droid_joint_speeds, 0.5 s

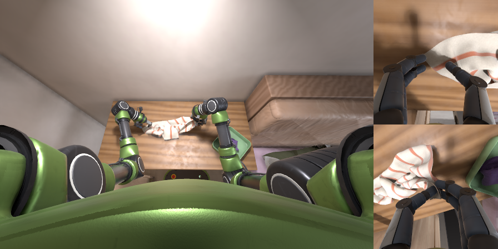R joints -14 -3 117 32 -89 130, 441 -72 956, 0 0 -100, -33 -94 0, 0, tips 0 -5 142, 12 7 145, -12 8 145. L joints 21 5 86 37 -107 71, 465 300 833, 0 0 -100, -7 -100 0, 38, tips 0 28 146, 12 -27 147, -12 -27 147. Torso joints 714. Base. Head 0 66. Camera 93 1 1696, 41 0 -91, 0 -100 0

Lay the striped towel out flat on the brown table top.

[0.00, 0.00, 0.00, 0.00, 0.00, 0.00, 1.00, 0.000, 0.000, 0.000, 0.000, 0.000, 0.000, 0.000, 0.000, 0.000, -0.01, 0.00, -0.13, -0.02, 0.11, -0.10, 0.71, 0.000, 0.000, 0.000, 0.000, 0.000, 0.000, 0.000, 0.000, 0.000, 0.000, 0.000, 0.000, 0.000, 0.00, 0.00]
